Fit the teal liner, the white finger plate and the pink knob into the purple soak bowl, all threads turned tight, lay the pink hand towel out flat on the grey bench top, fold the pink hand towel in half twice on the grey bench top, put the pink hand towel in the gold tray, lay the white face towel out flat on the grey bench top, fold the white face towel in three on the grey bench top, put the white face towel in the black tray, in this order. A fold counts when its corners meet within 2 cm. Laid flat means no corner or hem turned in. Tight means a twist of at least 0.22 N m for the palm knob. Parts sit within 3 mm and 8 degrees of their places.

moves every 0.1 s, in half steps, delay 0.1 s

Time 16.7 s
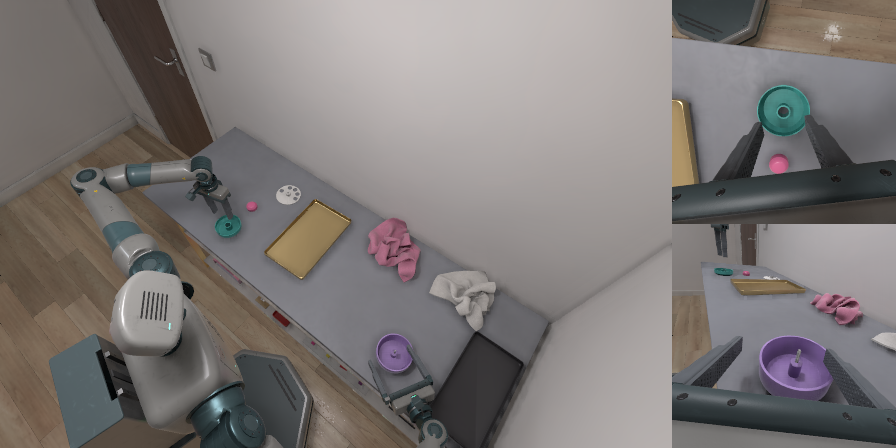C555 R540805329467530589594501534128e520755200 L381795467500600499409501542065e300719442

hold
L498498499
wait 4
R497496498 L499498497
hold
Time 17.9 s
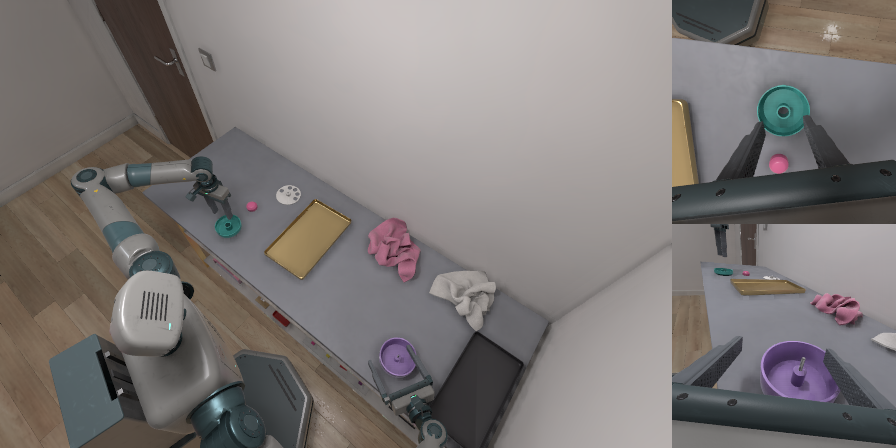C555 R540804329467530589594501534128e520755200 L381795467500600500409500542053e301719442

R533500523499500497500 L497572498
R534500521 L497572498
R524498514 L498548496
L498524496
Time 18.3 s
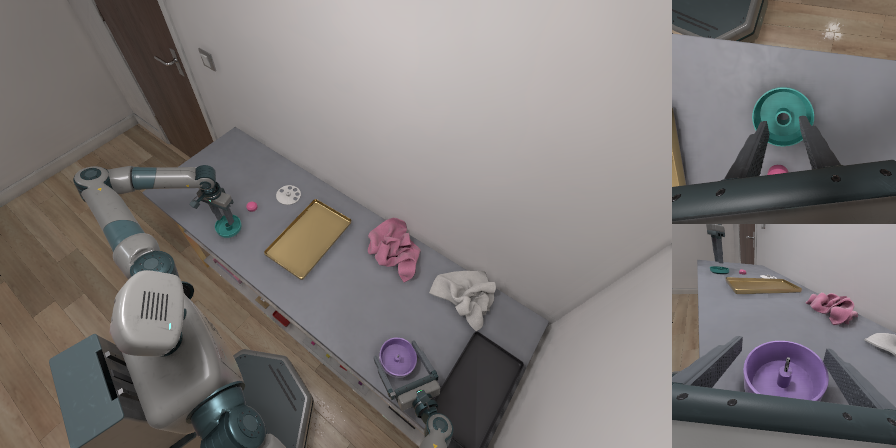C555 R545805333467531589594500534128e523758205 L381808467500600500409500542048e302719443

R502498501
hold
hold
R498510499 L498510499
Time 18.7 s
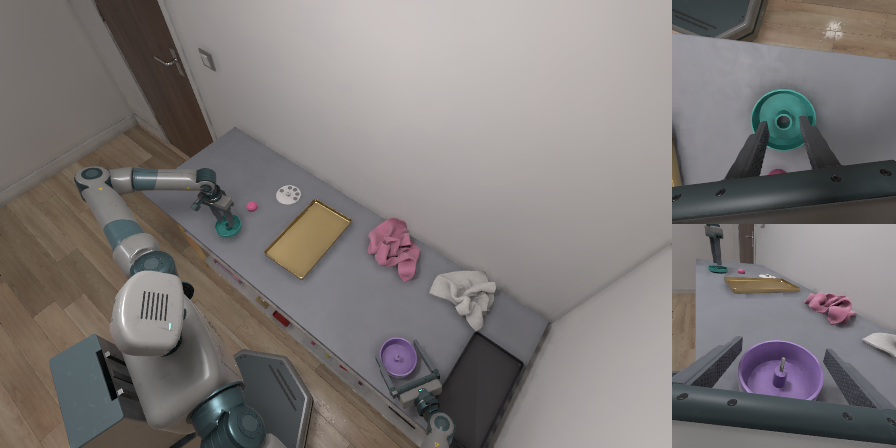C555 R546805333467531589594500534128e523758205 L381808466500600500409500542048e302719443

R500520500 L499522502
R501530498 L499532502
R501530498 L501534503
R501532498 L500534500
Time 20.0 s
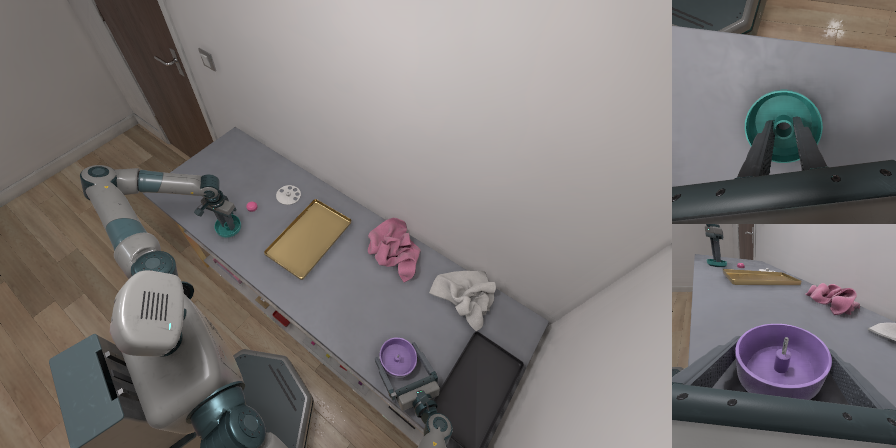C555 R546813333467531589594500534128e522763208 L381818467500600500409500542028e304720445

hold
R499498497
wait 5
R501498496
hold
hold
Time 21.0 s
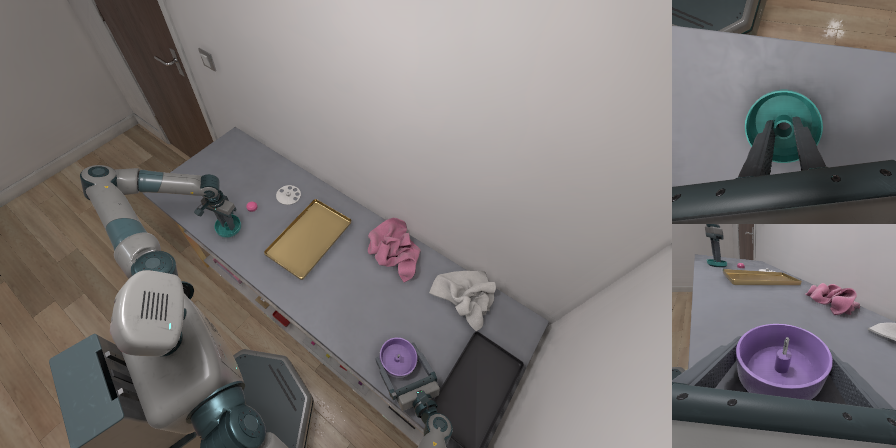C555 R546813333467531589594500534123e522763208 L381818467500600500409500542028e304720445

hold
R497498501 L501474496
R495498504 L502448494
R492498509 L506418492e485500490
R488498511e504498508 L510408485
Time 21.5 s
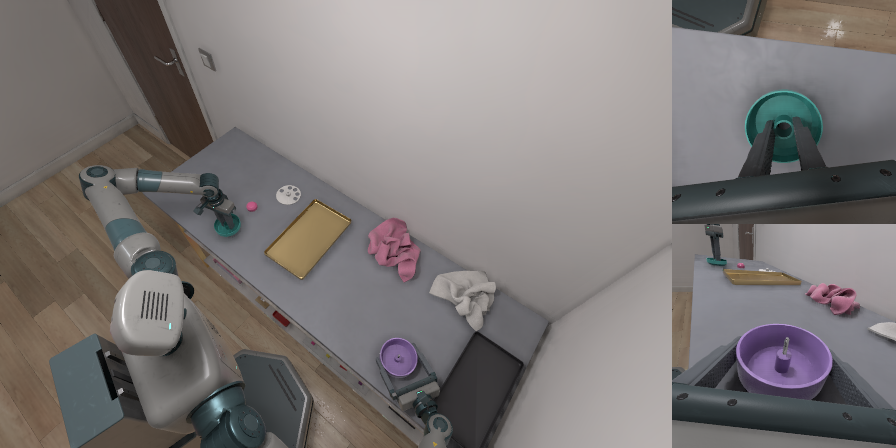C555 R546813333468531589594500534123e522763208 L381812467500600500409500542028e302719444

R488498511 L532420471
R489498512 L555444453
R489498512 L579472438
R489498512 L593488428
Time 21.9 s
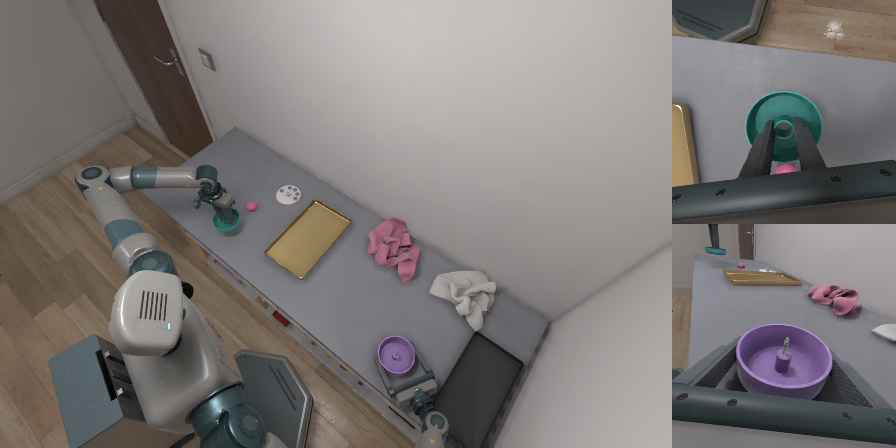C555 R544813335467531589594500534123e522763209 L388800461500600501409500542028e306719447

R488498511 L599496420
R486498513 L600498416
R488498511 L598498415
R489498512 L597498416e623514558
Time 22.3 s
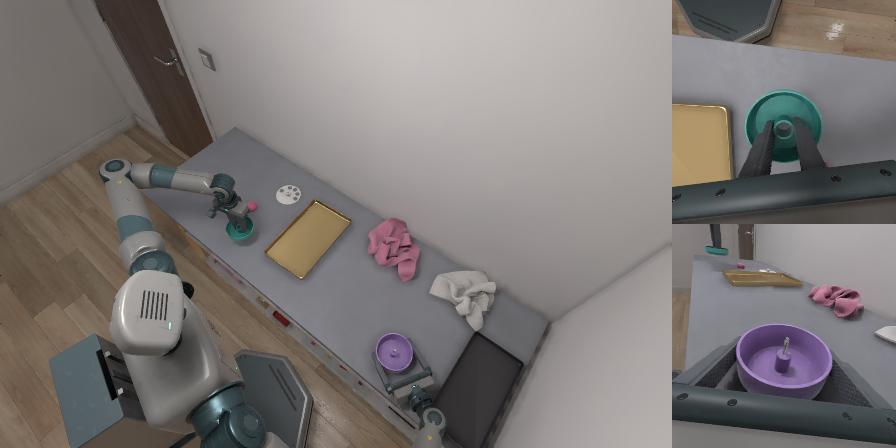C555 R542813338467531589594500534123e523764209 L405799448500600501409500542028e324723458

R490498510 L597498419
R489498512 L601496421
R488498511 L600498419e650512540
R488496511 L600498416
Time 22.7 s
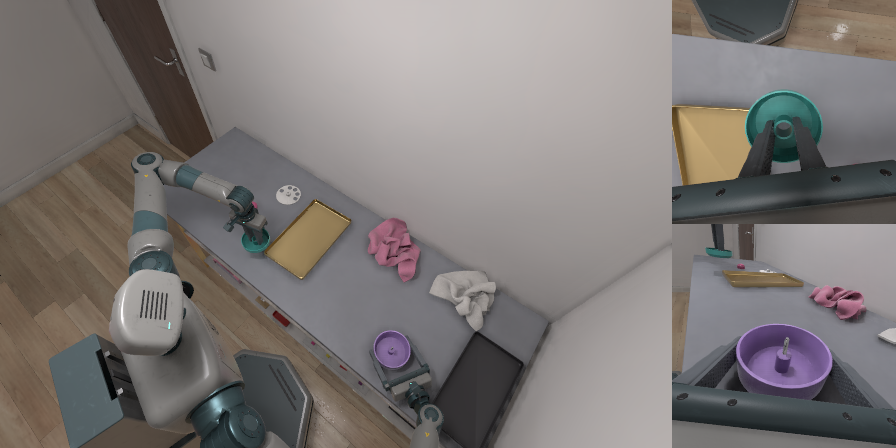C555 R541813340467531589594500534123e523764210 L423799434500600500409500542028e348725467

R489496509 L598498415
R492496509 L600498416
R493496507 L599500417
R492496504 L597500416
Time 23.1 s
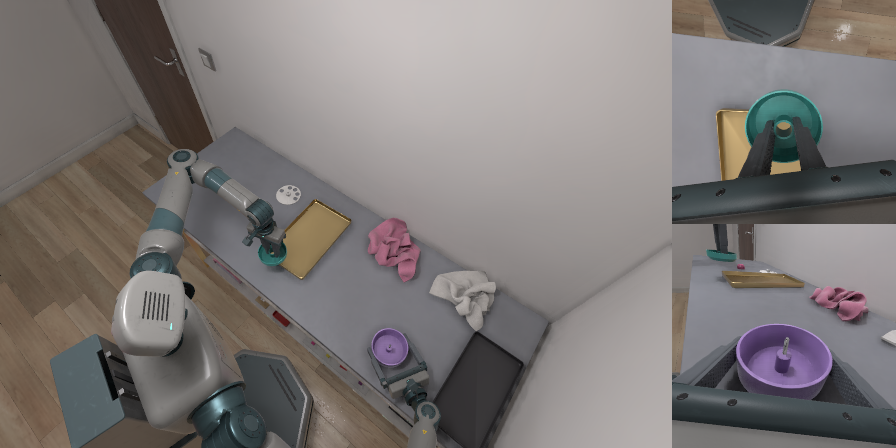C555 R539813342467531589594500534123e523765210 L440799419500600500409500542028e376728469

R493496503 L596498418
L596496418e647504470
L597496419
L599496420
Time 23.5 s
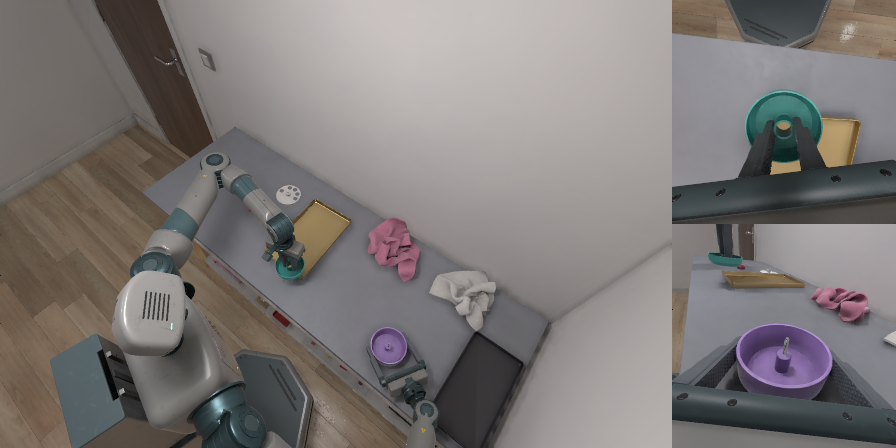C555 R539813342467531589594500534123e523765211 L458799405500600500409499542028e403729465

L599498420
L597498419
L599498417
L600498419
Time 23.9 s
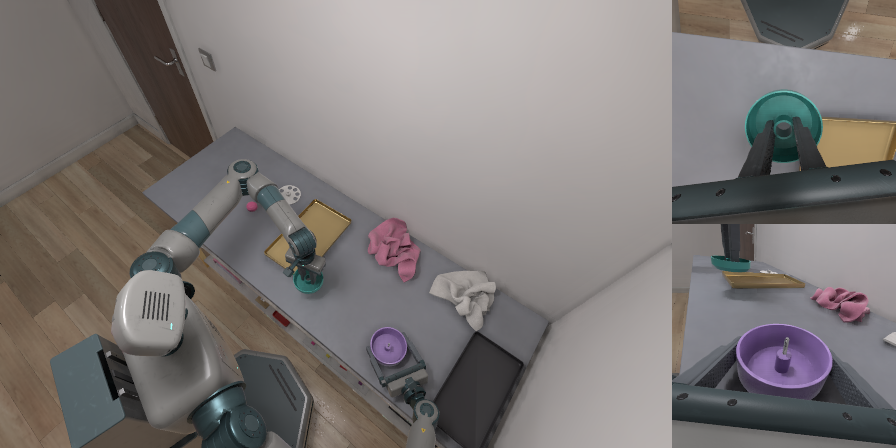C555 R539813342467531589594500534123e523765211 L476799391499600500409499542028e425730455

L600498419e609496427
L597498419
L596498418
L596500418
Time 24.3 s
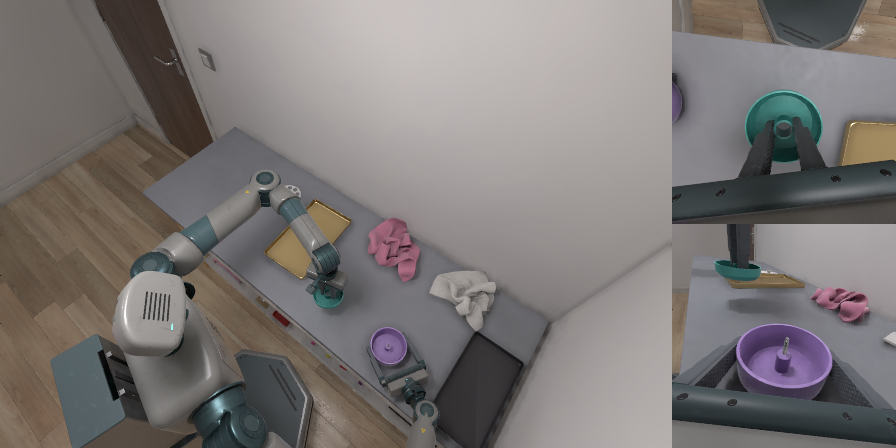C555 R539813342467531589594500534123e523765210 L494799376499600500409499542028e444730442

L597500419
L596500421
L596498421
L596496421
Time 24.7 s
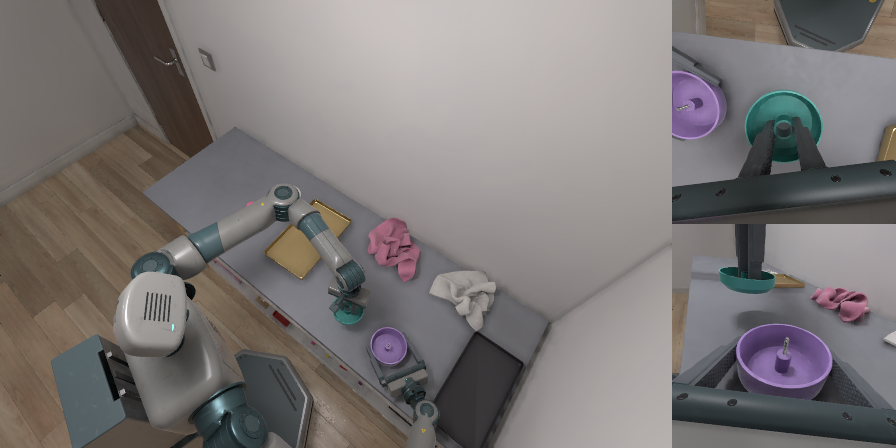C555 R539813342467531589594500534123e523765210 L511799362499600500409499542028e459730425

L596496421
L595496422
L589498428
L579498435
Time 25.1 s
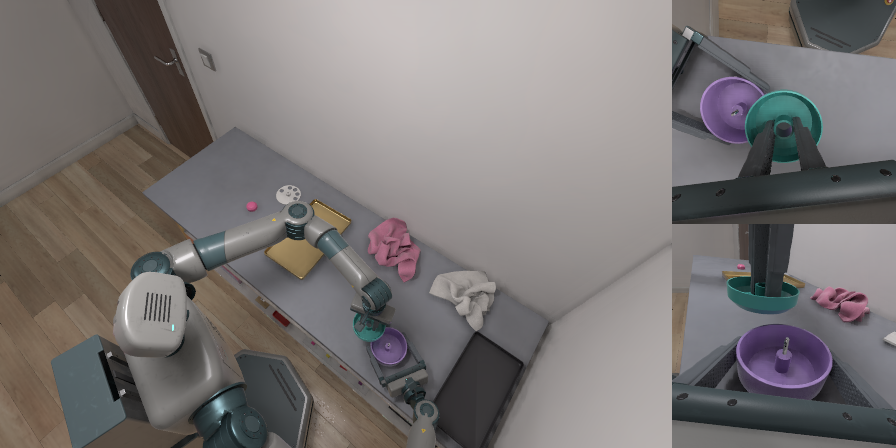C555 R539813342467531589594500534123e523765210 L528799348499600500409499542028e470729406

L563498448
L548496463
L526496479
hold
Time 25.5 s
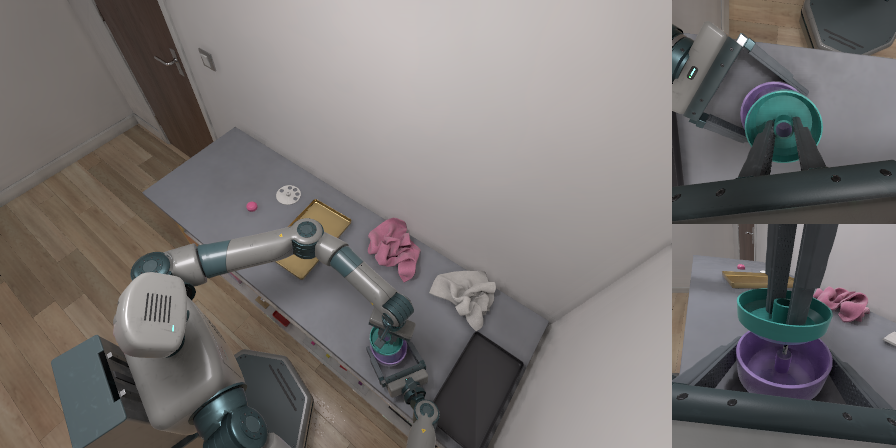C555 R539813342467531589594500534123e523765210 L539799339499600500409499542028e475729393

L500498500
hold
hold
hold
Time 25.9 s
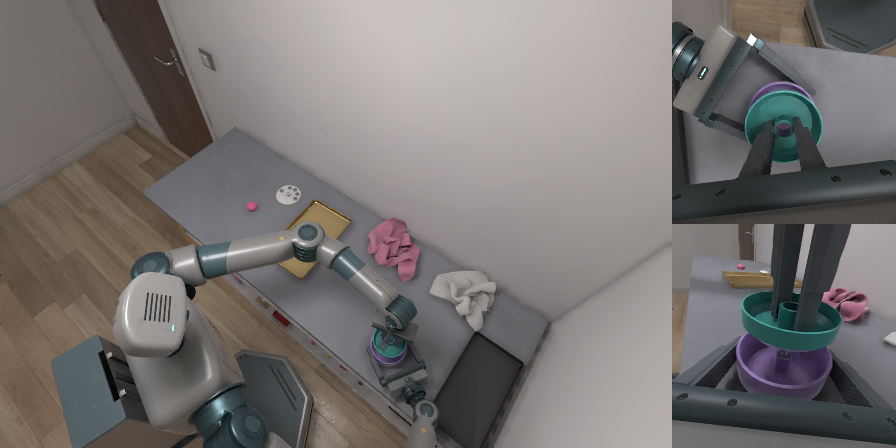C555 R539813342467531589594500534123e523765210 L540799338500600500409500542028e475729393

hold
R497496501
R496494502 L494496501
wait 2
R497496501
L497498501
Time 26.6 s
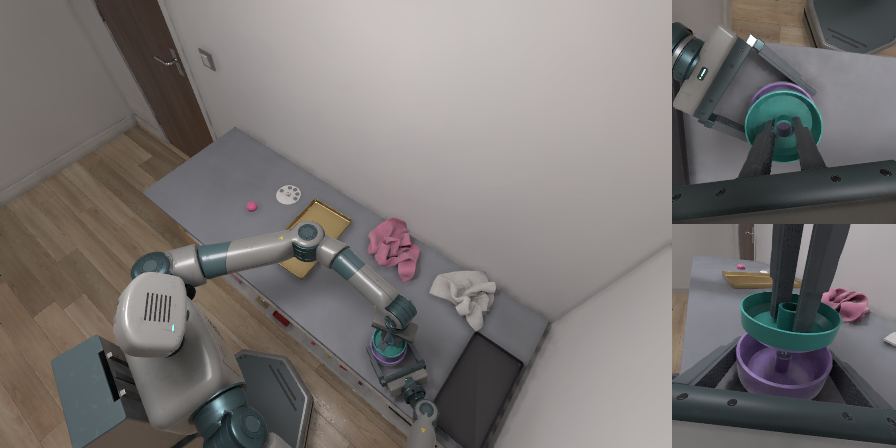C555 R539813343467531589594500534123e523765210 L540799338500600500409500542028e475729393

hold
L497504501
L497514501
L498524499
L498530499
L498530499
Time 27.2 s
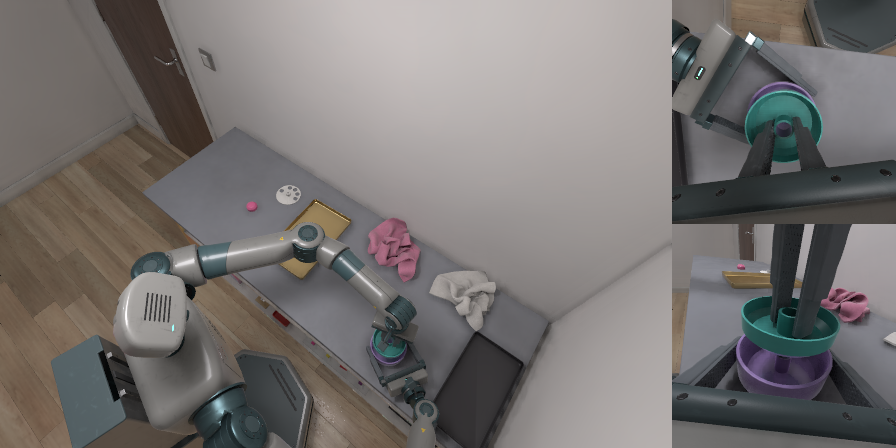C555 R539813343467531589594500534123e523765210 L540802338500600500409500542028e475731393

L497530498
L498524499
hold
hold
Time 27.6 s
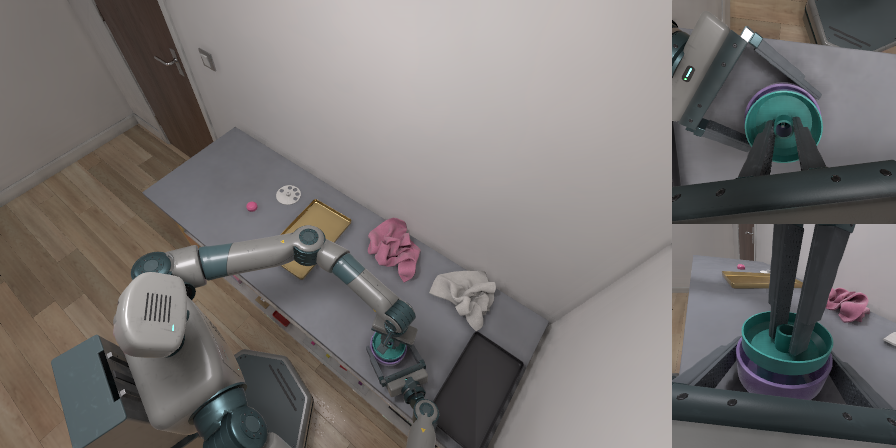C555 R539813343467531589594500534123e523765210 L540807338500600500409500542028e475734392

hold
hold
L497502501
L497508501
L497516501
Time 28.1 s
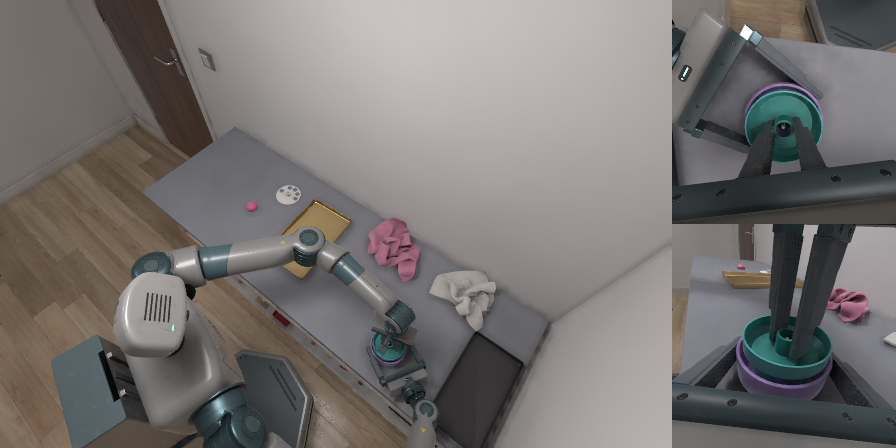C555 R539813343467531589594500534123e523765210 L541808338500600500409500542028e475734392

L497518501
L496522502
L496522499
L496522499
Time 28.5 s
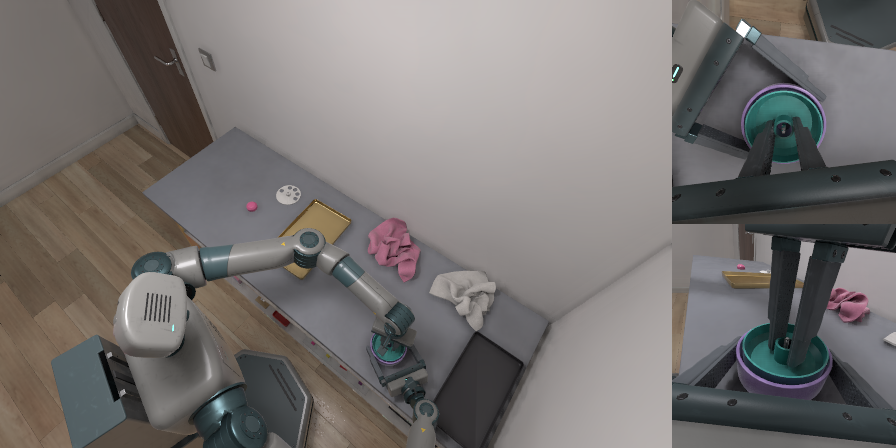C555 R539813343467531589594500534123e523765211 L541812338500600500409500542028e474737392

L497522501
L497518501
L497514501
hold
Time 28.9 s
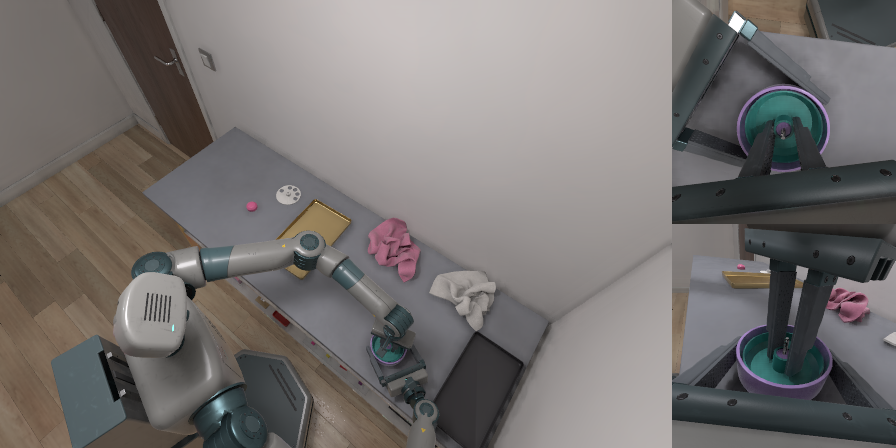C555 R539813343467531589594500534123e523765210 L541816338500600500409500542028e474739391

hold
L497504501
L497506501
L499508502
L499510502
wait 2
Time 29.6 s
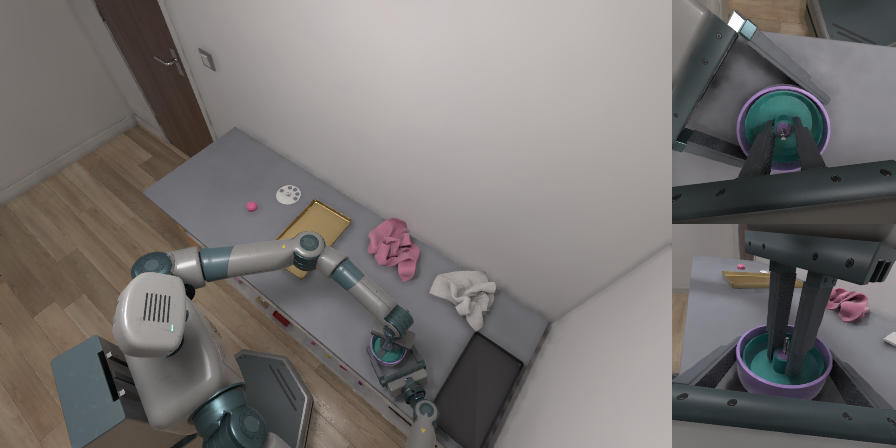C555 R539813342467531589594500534123e523765211 L541816338500600500409500542028e474739391

L496506502
L496500502
L496496502
L497492501
L497490501
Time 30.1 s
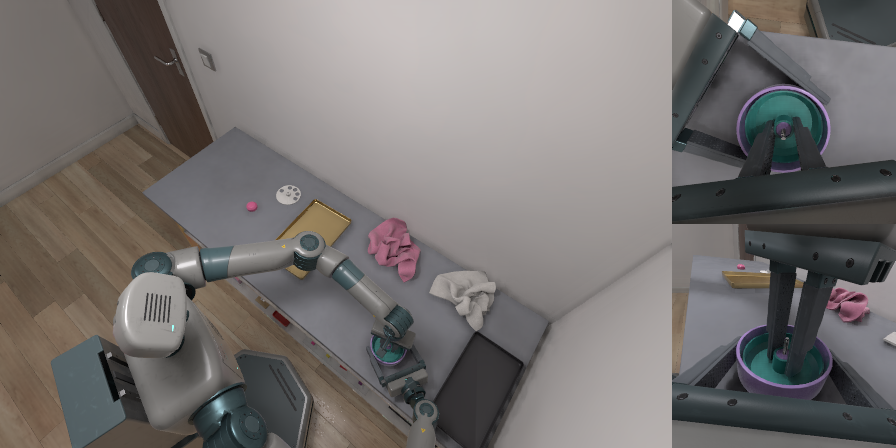C555 R539813343467531589594500534123e523765210 L541816338500600500409500542028e474739391

hold
hold
hold
hold
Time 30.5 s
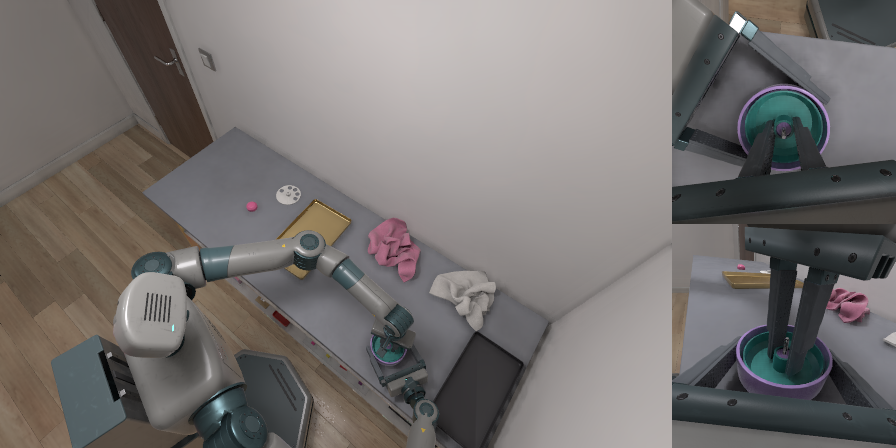C555 R539813343467531589594500534123e523765210 L541815338500600500409500542028e474738391

L497482501
L497466501
L498454499
L497456501
L497468501
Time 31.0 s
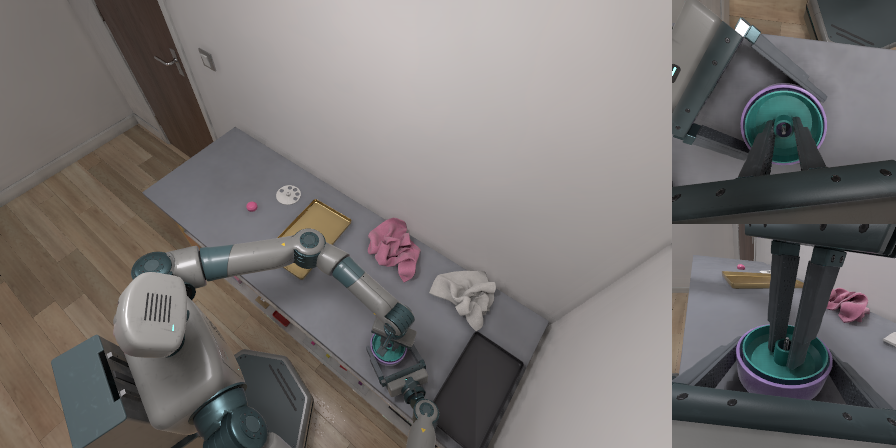C555 R539813343467531589594500534123e523765210 L541810338500600500409500542028e475735392

L497482501
hold
hold
hold
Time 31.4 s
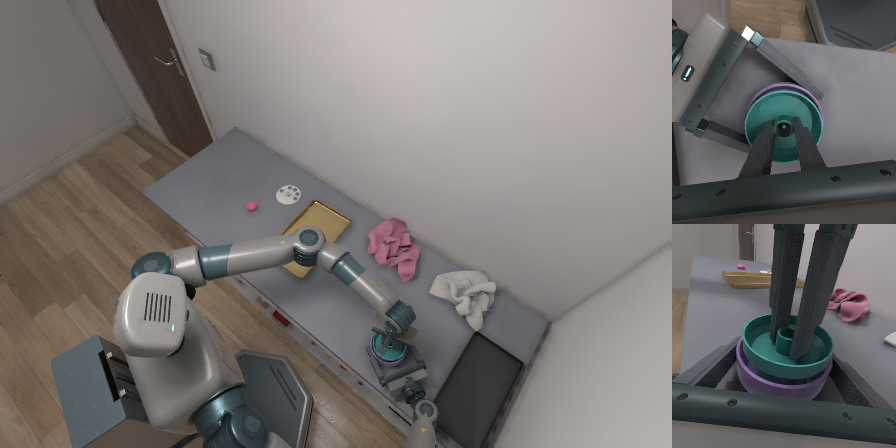C555 R539813343467531589594500534123e523765210 L541807338500600500409500542028e475733392

L496502499
L496508499
L497516501
L497520501
L497524501
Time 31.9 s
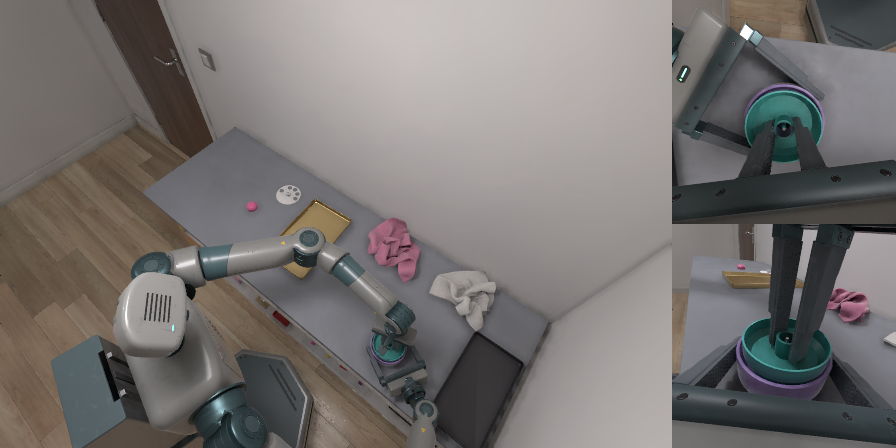C555 R539813343467531589594500534123e523765210 L541810338500600500409500542028e475735391

L497524501
L497524501
L497524501
L496524502
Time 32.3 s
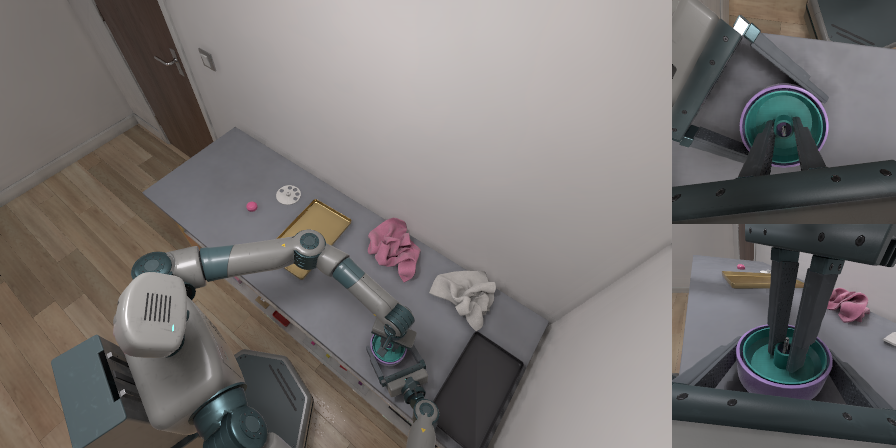C555 R539813343467531589594500534123e523765210 L541814338500600500409500542028e474738391

L496524502
L496518502
L496520502
hold
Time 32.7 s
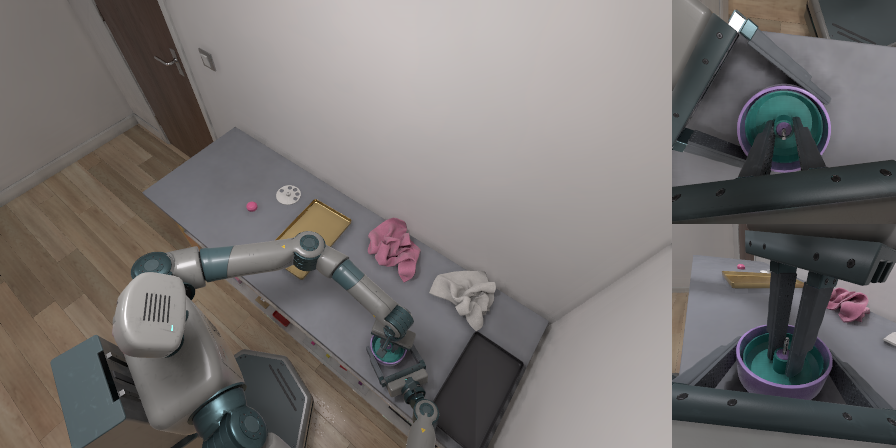C555 R539813342467531589594500534123e523765211 L541816338500600500409500542028e474739391

hold
L496516502
L496510502
L496506502
L496500502
L496494502
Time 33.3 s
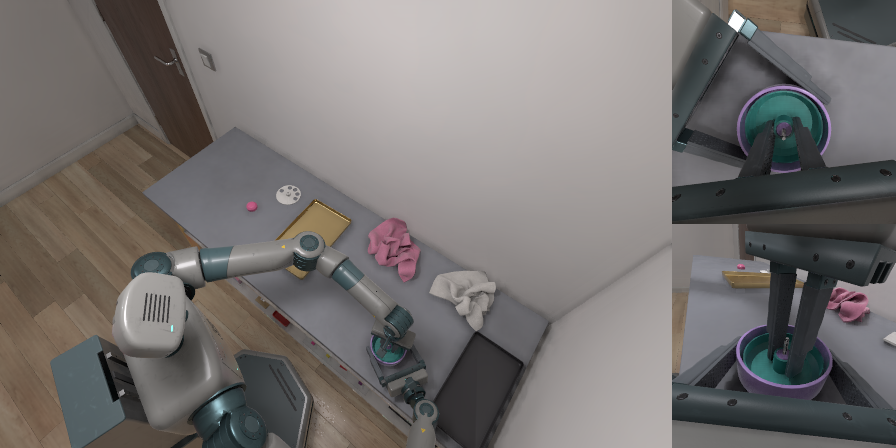C555 R539813342467531589594500534123e523765211 L541816338500600500409500542028e474739391

L496490502
L497488501
hold
hold
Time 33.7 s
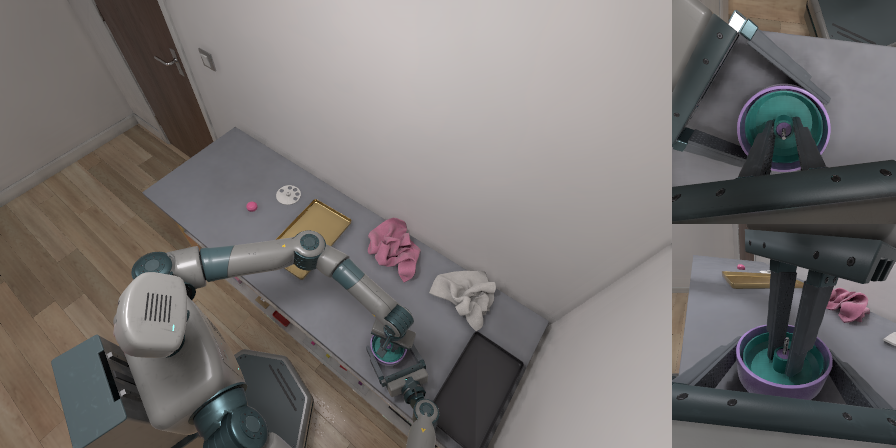C555 R539813343467531589594500534123e523765210 L541815338500600500409500542028e474738391

hold
hold
L496500499
L496504499
L496506499
